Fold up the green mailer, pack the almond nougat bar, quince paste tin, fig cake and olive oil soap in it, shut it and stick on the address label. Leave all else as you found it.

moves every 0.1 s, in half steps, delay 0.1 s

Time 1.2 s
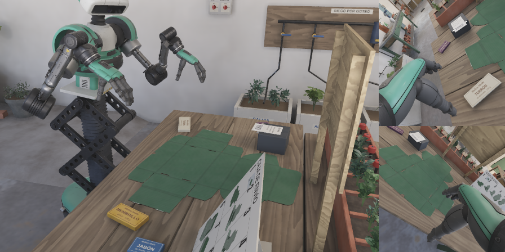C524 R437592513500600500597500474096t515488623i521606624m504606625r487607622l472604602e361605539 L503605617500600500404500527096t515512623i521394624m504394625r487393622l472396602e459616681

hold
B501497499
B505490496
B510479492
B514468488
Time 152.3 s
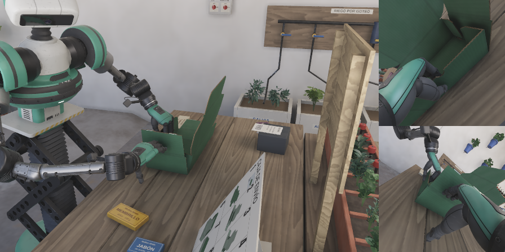C524 R467640485524583551534444575096t518488623i521606624m504606625r488605622l472606601e368617449 L474646543502600501417501556000t515459623i519447625m504449625r487453621l473450610e430616637

R507492507501500499500t499507501i500493501m500493500r500493500l501495503 Lm499509496
R512482516506498497500t500512501i500489501m500488500r500488500l501491505
R514476520509498497500t500514501i500488501m500488500r500489500
R514476520509498497500t500506500i500495500m500495500r500496500l500493503 Lm502512493
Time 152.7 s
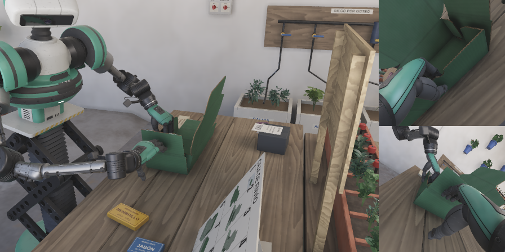C524 R468638486524582552533442575088t515495624i521598625m504598625r488598622l472600605e369617449 L474646543502600501417501556000t514459623i519446625m503449625r487453621l473450610e430616637

R517478523509498497500t500504500i500496500m500496500r500496500
R518482524510498496500t500505500l500497501
R519488526511498495500t500512500i500495500m500497499 Lt499470485m504513492
R519490529511498495500t499500500i500499500m500500499
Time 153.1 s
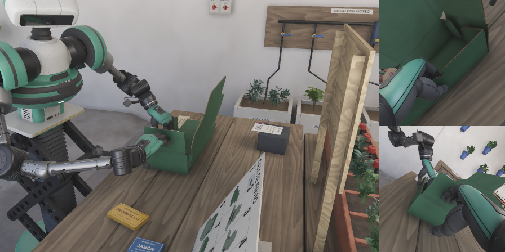C524 R471633491525577558531437571071t515504624i521590626m504590625r488591622l472593608e372617452 L474646543502600501417501556000t514459623i518447625m502450625r487453621l473450610e430616637

R519494529511498495500t500496500i500502500m500501500
R519498529511498495500
R519504529511498495500t500498500i500504500
R519508531511498497500i500505499
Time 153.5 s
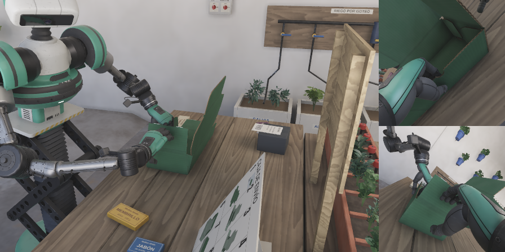C524 R474631497527571565527430566069t515504625i521587626m504590625r488590622l472592608e376619456 L474646543502600501417501556000t514460623i518447625m502450624r487453621l473450610e430616637

R518514530509498497500i500505499
R518518530i500505499e515502516
R515522527i500501500
R512524527496500501500i500498501
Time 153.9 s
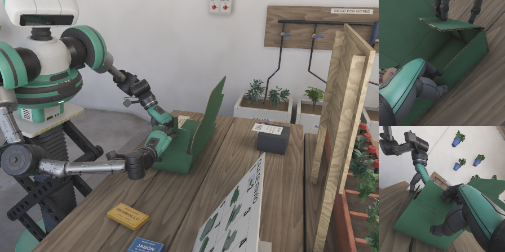C524 R478633502528566570524425561071t515504625i521591625m504589625r488590622l472592608e380620461 L474646543502600501417501556000t514460623i518447625m502450625r487453621l473450610e430616637

R511520523489500505500
R508514517483500508500i500498500
R507512513479500510500m500500501
R505512514477500508500
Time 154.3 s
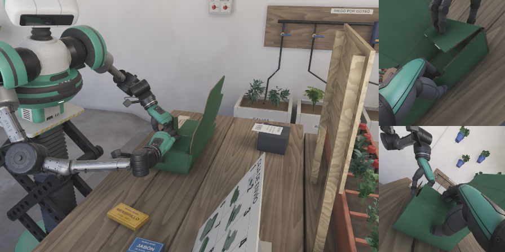C524 R480637507526571566526429566071t515504625i521590626m504591625r488590622l472592608e382620461 L474646543502600501417501556000t514460623i518447625m502450625r487453621l473450610e430616637

R505508511477500508500m500499501
R504506510477500508500
R504506510479500510500m500498500
R504508510479500510500
